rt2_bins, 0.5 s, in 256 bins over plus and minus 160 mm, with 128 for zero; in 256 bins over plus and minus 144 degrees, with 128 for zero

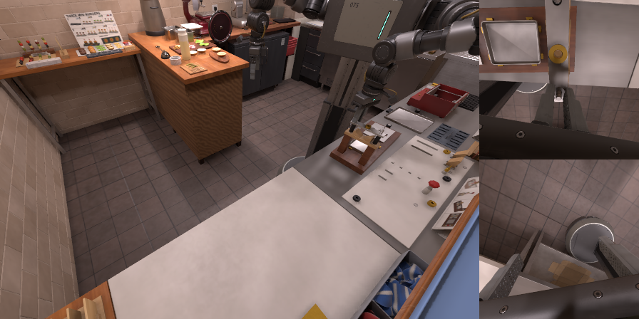R 431 -351 1186, 0 0 -100, -91 -42 0, 110. L 365 158 1085, -1 0 -100, 90 -43 -1, 14. Base. Camera 1270 210 1580, -56 -43 -71, -62 79 0

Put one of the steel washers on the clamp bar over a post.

0 128 128 128 128 128 128 0 128 128 126 128 128 128 255 128 128 128
